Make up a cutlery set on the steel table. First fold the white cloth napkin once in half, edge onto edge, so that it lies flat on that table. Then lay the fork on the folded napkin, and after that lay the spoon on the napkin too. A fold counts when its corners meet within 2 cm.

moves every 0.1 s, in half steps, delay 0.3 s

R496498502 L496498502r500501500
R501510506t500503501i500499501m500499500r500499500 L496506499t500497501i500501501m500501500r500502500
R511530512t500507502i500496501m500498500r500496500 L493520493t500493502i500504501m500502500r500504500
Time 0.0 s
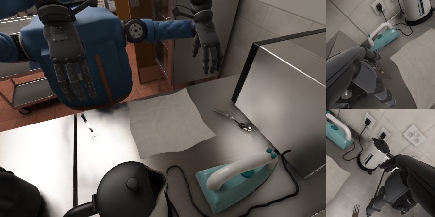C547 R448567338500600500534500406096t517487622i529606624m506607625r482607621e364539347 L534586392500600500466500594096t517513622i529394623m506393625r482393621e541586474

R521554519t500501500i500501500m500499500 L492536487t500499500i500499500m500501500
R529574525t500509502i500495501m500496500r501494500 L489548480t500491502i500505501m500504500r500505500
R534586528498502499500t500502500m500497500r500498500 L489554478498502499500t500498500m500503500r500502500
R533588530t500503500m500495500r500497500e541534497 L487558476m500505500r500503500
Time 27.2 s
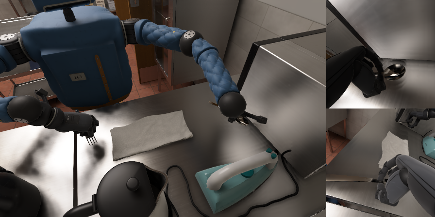C547 R427629343488598517598508520000t517534608i524553609m506544568r487542561e332582333 L566628360513598511461516409000t517465607i524448608m506455564r487458557e524573405

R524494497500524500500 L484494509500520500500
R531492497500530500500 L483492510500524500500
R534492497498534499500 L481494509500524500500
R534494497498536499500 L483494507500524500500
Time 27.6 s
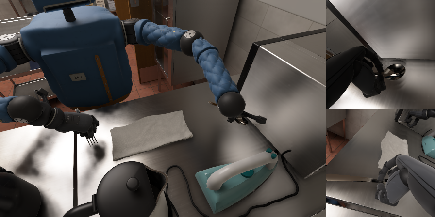C547 R428629342489598518598508516000t517534608i524553609m506544568r487542561e333581333 L565628360513598511458516411000t517465607i524448608m506455564r487458557e525573406

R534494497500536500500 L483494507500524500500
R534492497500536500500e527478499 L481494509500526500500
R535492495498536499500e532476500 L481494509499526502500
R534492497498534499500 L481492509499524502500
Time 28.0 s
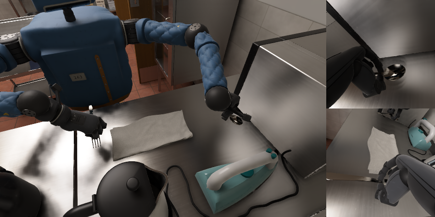C547 R435628342494598520599508492000t517534608i524553609m506544568r487542561e337578332 L562627362515598509443516420000t517465607i524448608m506455564r487458557e530570413

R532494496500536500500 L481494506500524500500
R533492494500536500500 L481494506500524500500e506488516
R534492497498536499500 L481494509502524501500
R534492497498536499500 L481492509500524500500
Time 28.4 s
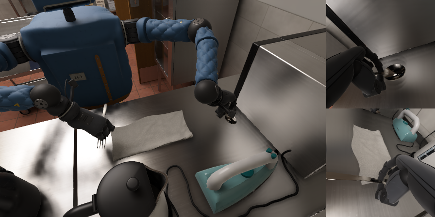C547 R444627341499598521594508466000t517534608i524553609m506544568r487542561e343574332 L559626363516599505428515432000t517465607i524448608m506455564r487458557e533568420

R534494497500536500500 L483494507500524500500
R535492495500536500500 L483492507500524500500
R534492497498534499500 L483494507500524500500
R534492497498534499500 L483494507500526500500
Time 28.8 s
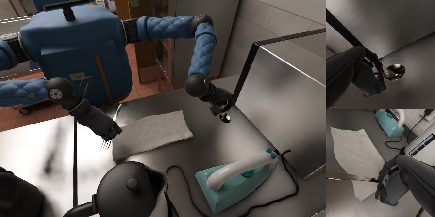C547 R452626339505598520581508442000t517534608i524553609m506544568r487542561e351570333 L555626364517599503417516447000t517465607i524448608m506455564r487458557e535566425

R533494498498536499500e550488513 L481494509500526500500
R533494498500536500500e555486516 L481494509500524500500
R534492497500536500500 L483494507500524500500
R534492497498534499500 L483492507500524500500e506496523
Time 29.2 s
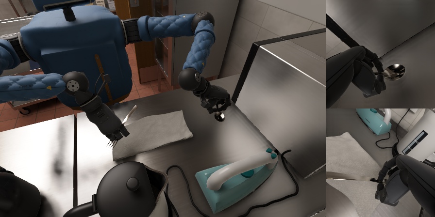C547 R460625338510598518563508423000t517534608i524553609m506544568r487542561e362569335 L552625365517599500408516464000t517465607i524448608m506455564r487458557e537565431

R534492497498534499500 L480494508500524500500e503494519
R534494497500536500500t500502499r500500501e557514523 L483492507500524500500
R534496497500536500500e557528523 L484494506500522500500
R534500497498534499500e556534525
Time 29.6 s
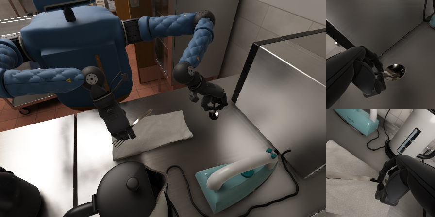C547 R468624337514598515540508409000t517534608i524553609m506544568r487542561e373566339 L548625366517599496403516481000t517465607i524448608m506455564r487458557e539565437

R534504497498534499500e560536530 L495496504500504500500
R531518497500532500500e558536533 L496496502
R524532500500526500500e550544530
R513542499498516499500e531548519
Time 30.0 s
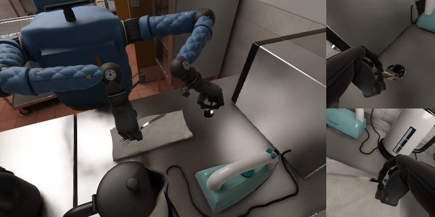C547 R476624336518598511514508401000t517534608i524553609m506544568r487542561e386570344 L546624367516598494401516496000t517465607i524448608m506455564r487458557e540565441

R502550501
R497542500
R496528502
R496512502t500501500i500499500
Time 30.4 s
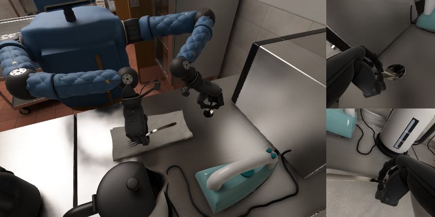C547 R482630335519598507495509400000t517534608i524553609m506544568r487542561e395579350 L546624367516599494401516496000t517465607i524448608m506455564r487458557e540565442

Rt500499500i500501500
R497498500t500498500i500502500
Rt500498500i500502500
Rt500497500i500502500
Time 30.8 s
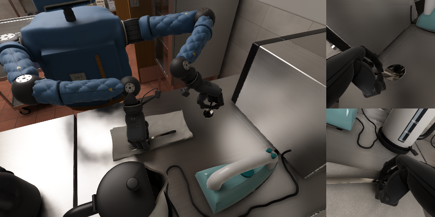C547 R482638335520598507495508400000t517534608i524553609m506544568r487542561e395584350 L546624367516599494401516496000t517465607i524448608m506455564r487458557e540565442

Rt500498500i500502500
Rt500501500i500504500m500500503r500499502
Rt500501500i500505500m500500505r500499504
Rt501498500i501507500m500500505r500499504
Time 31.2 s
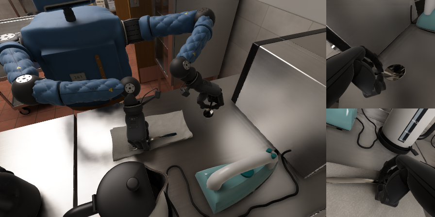C547 R482638335520598507495508400002t517531608i525555609m506544568r487542561e395584350 L546624367516599494401516496000t517465607i524448608m506455564r487458557e540565442

hold
Rm500500502r500500502
hold
hold
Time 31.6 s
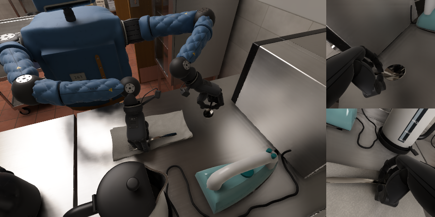C547 R482638335520598507495508400006t517530608i525561609m506544573r487540565e395584350 L546624367516599494401516496000t517465607i524448608m506455564r487458557e540565442

Rt499498500i500502500
Rt499497500i500503500
Rt500497500
hold
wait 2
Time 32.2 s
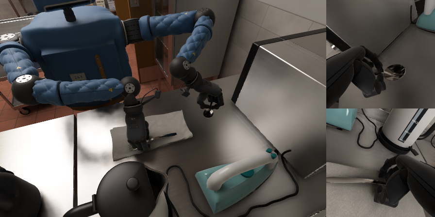C547 R482638335520598507495508400010t517527608i526565609m506544575r487540567e395584350 L546624367516599494401516496000t517465607i524448608m506455564r487458557e540565442

hold
hold
hold
hold
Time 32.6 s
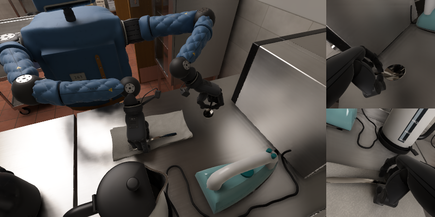C547 R482638335520598507495508400013t517526608i526566609m506544575r487540567e395584350 L546624367516599494401516496000t517465607i524448608m506455564r487458557e540565442

L500496500
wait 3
R499476502
R496452502
R492438501
R481434499499498502500t500498500i500502500 L493496500
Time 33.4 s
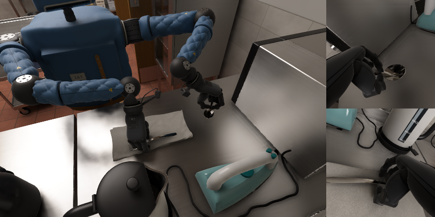C547 R482638335520598507495508400013t517526608i526566609m506544575r487540567e395584350 L546624367516599494401516496000t517465607i524448608m506455564r487458557e540565442

R458436497499492504500 L470496494500508500500
R435442496498486506500i500502500e444460465 L443494487500518500500
R414450494497482508500t500498500i500503500 L423492481498526499500
R403458493496480509500t500498500 L416492478498528499500
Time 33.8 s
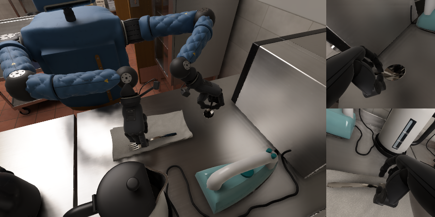C547 R481626335519598507495508400013t517525608i526567609m506544575r487540567e394578349 L546624367516599494401516496000t517465607i524448608m506455564r487458557e540565441

R398460492496480509500t500496500i500504500 L413494478500528500500e486486461
R400460493496480509500t500498500i500502500 L413494478502528501500e484480460
R399460495496480509500t500496500i500504500 L413492478499530502500e479484456
R399460495495480511500t500498500i500502500 L413494478499530502500e479486456
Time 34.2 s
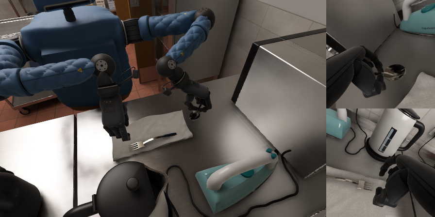C547 R464616333513599506507505400017t517523608i526570609m506544575r487540567e378571340 L531624363515598491402516513000t517465607i524448608m506455564r487458557e539564436

R400462493495480511500t500496500i500504500 L413494478500528500500e479488453
R405464492496482509500i500502500 L414494476500528500500e474490450
R419468494497484508500t500496500i500503499 L414494476500530500500e471490451
R436474497497488505500t500498500 L414494479500530500500e468490451
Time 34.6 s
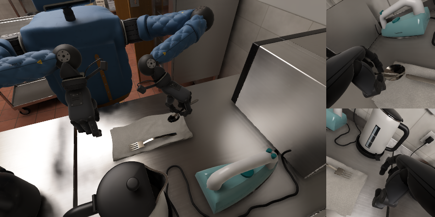C547 R442607332506600503522502402023t517519608i526574609m506544575r487540567e357565335 L512623358513598488407516534000t517465607i524448608m506455564r487458557e535560427

R466484500498494503500 L416496480499528502500e470492455
R489496502 L421502481499526502500e468494455
L435518481500522500500
L450534487500518500500
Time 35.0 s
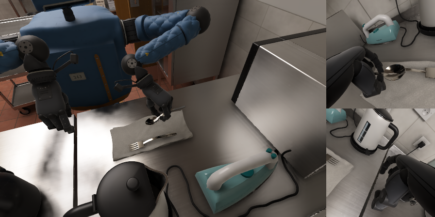C547 R425601330501600500533500406028t517516608i527577609m506544575r487540567e339562335 L494622352510598486417517553000t517465607i524448608m506455564r487458557e529557417

L472548495
L490552500
R499498502 L499544502
L500530503t502497499
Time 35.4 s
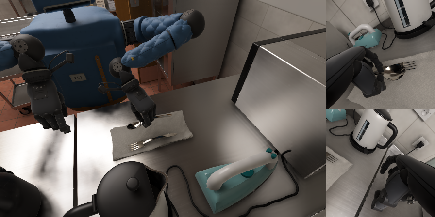C547 R423601330500600500534500406028t517516608i527577609m506544575r487540567e338563334 L479627348508598484427516567000t517465607i524448608m506455564r487458557e522558407

L500514503t501499500i500501500
Lt500501500i500499500e498498499
Li500499500
Lt500502499i500498499
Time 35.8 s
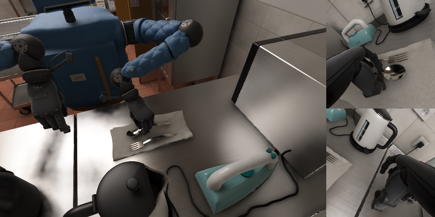C547 R423601330500600500534500406028t517516608i527577609m506544575r487540567e338563334 L478636347507598484428516567000t517465607i524448608m506455564r487458557e522564404

Lt500502500i500498500
Lt500502500i500498500
Lt500501500i500496500m500501503r500501503
Li500495500m500500506r500501505
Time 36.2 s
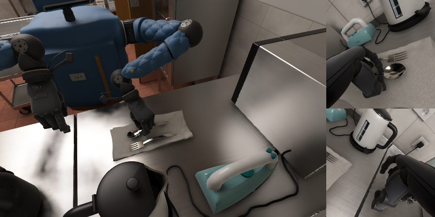C547 R423601330500600500534500406028t517516608i527577609m506544575r487540567e338562335 L478637348507598484428516567000t517467607i525446609m506455564r487458557e522564404

Lt500503500i501492500m500500506r500502506
Lm500500506r500501506
Lm500501505
Lt500502501i500497501m500501504r500500503
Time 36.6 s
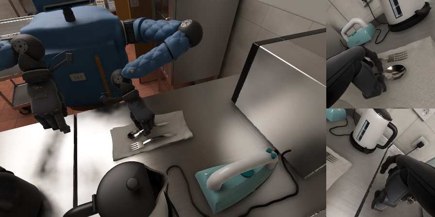C547 R423601330500600500534500406028t517516608i527577609m506544575r487540567e338562335 L478637348507598484428516567003t517468607i525442608m506455567r487459560e522564404

Lt500503500i500497500
Lt500503500i500497500
Lm500500501
hold
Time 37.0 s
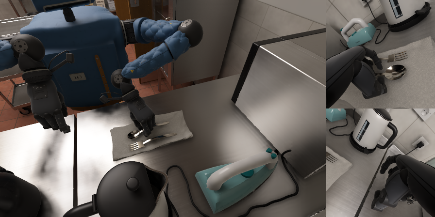C547 R423601330500600500534500406028t517516608i527577609m506544575r487540567e338562335 L478637348507598484428516567009t517471607i526436609m506456573r487460565e522564404

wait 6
R500496503
hold
hold
R498498503
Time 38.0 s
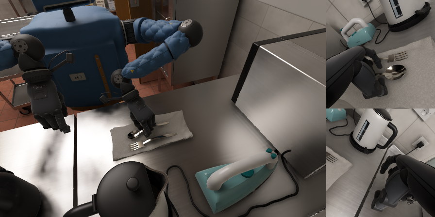C547 R423601330500600500534500406028t517516608i527577609m506544575r487540567e338562335 L478637348507598484428516567013t517474607i526433609m506456575r487460566e522564404

L499494502
R499498502 L499478502
L499458502
L502442504500502500500
L510436507502504501500t500502500i500498500e512464532
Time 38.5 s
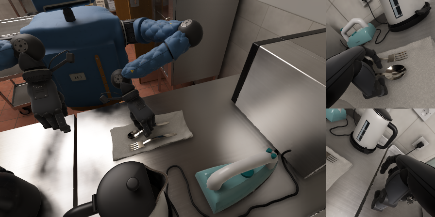C547 R423601330500600500534500406028t517516608i527577609m506544575r487540567e339562335 L478637347507598484428516567013t517474607i526433609m506456575r487460566e522564404

L530436513503510502500
L548436522506516502500t500503500i500497500
L567440530508522503500t500503500i500497500
L580448536510526502500t500503500e557508621
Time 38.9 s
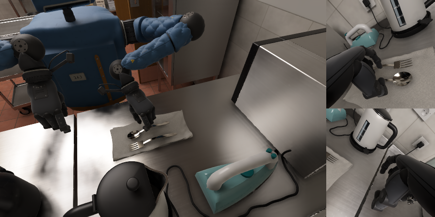C547 R423601330500600500534500406028t517516608i527577609m506544575r487540567e339563334 L479626348507599484429516568013t517474607i526433609m506456575r487460566e523558409

L584452537510528502500t500504500i500496500e549520622
L584452534510530502500e534524612
L584454534512530501500t500505500i500495500
L579454533510528500500t500503500i500498500
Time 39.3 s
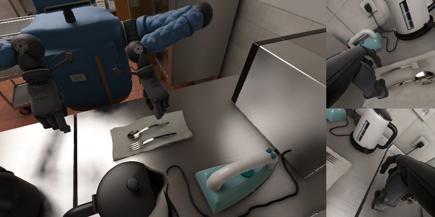C547 R423601330500600500534500406028t517516608i527577609m506544575r487540567e339563334 L493614354503599489440510579019t517478607i526429609m506456575r487460566e535556431

L563462529508522499500t500504501i500497500
L544470521506516499500i500498500
L524482512504510498500
hold
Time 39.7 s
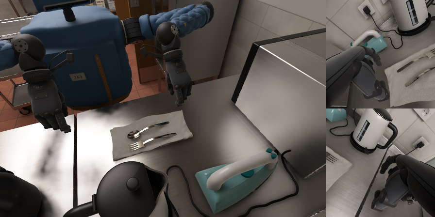C547 R424601330500600500534500406028t517516608i527577609m506544575r487540567e339562335 L511604361499600497458503591026t517482607i527425609m506456575r487460566e541563454

hold
hold
hold
hold
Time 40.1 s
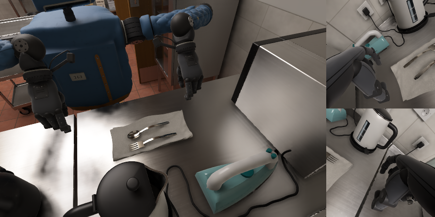C547 R424601330500600500534500406028t517516608i527577609m506544575r487540567e339562335 L518600364500600500466500594029t517485608i527423609m506456575r487460566e541565459

hold
hold
hold
hold
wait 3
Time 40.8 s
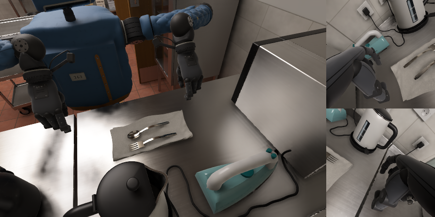C547 R424601330500600500534500406028t517516608i527577609m506544575r487540567e339562335 L517600364500600500466500594029t517485608i527423609m506456575r487460566e541565459

hold
hold
hold
hold
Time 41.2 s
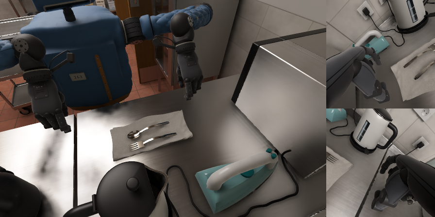C547 R424601330500600500534500406028t517516608i527577609m506544575r487540567e339562335 L517601364500600500466500594029t517485608i527423609m506456575r487460566e541565459

hold
hold
hold
hold
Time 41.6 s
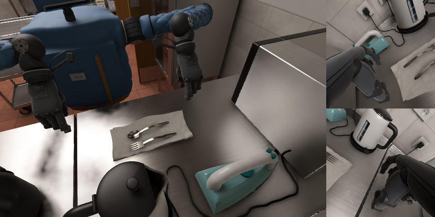C547 R424601330500600500534500406028t517516608i527577609m506544575r487540567e339562335 L517601364500600500466500594029t517485608i527423609m506456575r487460566e541565459

done
